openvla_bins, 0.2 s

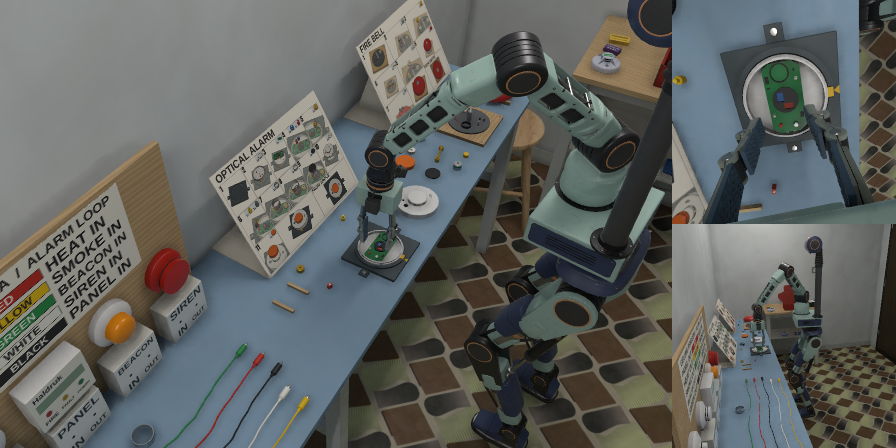R 101 34 1615, 0 70 71, 90 31 -30, 54. Base. Camera 2046, -1 -70 -71

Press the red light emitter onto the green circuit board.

108 137 112 128 96 93 101 128 128 128
